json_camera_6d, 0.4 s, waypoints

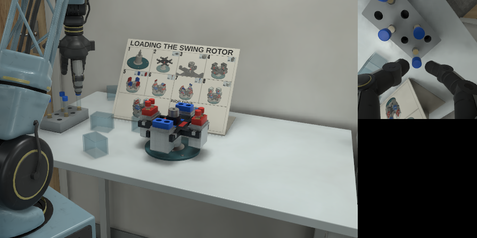R -351 -117 1358, -5 91 40, -35 -39 85, 25, tips 0 -25 176, 30 124 157, 0 23 178, -30 125 156. Base. Camera 514, 3 -93 -36
{"arm": {"position": [-0.351, -0.117, 1.358], "rotation": [-0.936, 0.099, -0.339, -0.349, -0.393, 0.851], "gripper": 0.025, "thumb": [0.000, -0.025, 0.176], "index": [0.030, 0.124, 0.157], "middle": [0.000, 0.023, 0.178], "ring": [-0.030, 0.125, 0.156]}, "base": [0.000, 0.000, 0.000]}

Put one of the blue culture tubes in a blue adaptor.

{"arm": {"position": [-0.351, -0.100, 1.366], "rotation": [-0.936, 0.099, -0.338, -0.349, -0.393, 0.851], "gripper": 0.025, "thumb": [0.000, -0.026, 0.176], "index": [0.030, 0.124, 0.157], "middle": [0.000, 0.023, 0.178], "ring": [-0.030, 0.126, 0.156]}, "base": [0.000, 0.000, 0.000]}
